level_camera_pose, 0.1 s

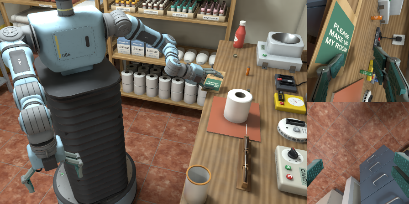R -275 639 485, 0 100 0, 88 0 48, 120. L 293 661 1076, 89 42 20, 41 -91 10, 59. Camera 705, 0 59 81, 100 -1 0
R431660371500600500588500548120 L573665519589542520541409510059

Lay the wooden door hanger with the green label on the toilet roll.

L573665519588542521541409510059
